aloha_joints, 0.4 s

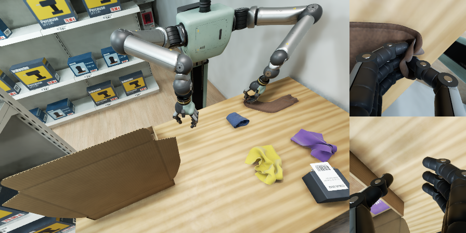R joints 126 52 -128 108 -76 18 81, 502 -331 185, 0 0 -100, 50 87 0, 45, tips 0 -32 145, 23 31 147, 0 31 147, -23 30 147. L joints 100 44 -121 118 -58 13 -158, 384 163 42, -25 -20 -95, -73 -61 32, 3, tips 0 9 143, 23 -7 145, 0 -12 147, -23 -6 145. Torso joints 734. Base. Camera 983 -494 805, -65 15 -74, 35 93 -12
[1.751, 0.760, -2.117, 2.062, -1.019, 0.224, -2.761, 0.02, 0.000, 0.009, 0.143, 0.023, -0.007, 0.145, 0.000, -0.012, 0.147, -0.023, -0.006, 0.145, 2.198, 0.912, -2.228, 1.884, -1.323, 0.308, 1.407, 0.36, 0.000, -0.032, 0.145, 0.023, 0.031, 0.147, 0.000, 0.031, 0.147, -0.023, 0.030, 0.147, 0.734, 0.000, 0.000, 0.000]

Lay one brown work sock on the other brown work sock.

[1.706, 0.781, -2.142, 1.841, -0.988, 0.530, -2.971, 0.00, 0.000, 0.006, 0.143, 0.023, -0.006, 0.145, 0.000, -0.005, 0.144, -0.023, -0.007, 0.146, 2.196, 0.912, -2.228, 1.885, -1.321, 0.306, 1.408, 0.36, 0.000, -0.031, 0.145, 0.023, 0.030, 0.147, 0.000, 0.031, 0.147, -0.023, 0.030, 0.147, 0.735, 0.000, 0.000, 0.000]
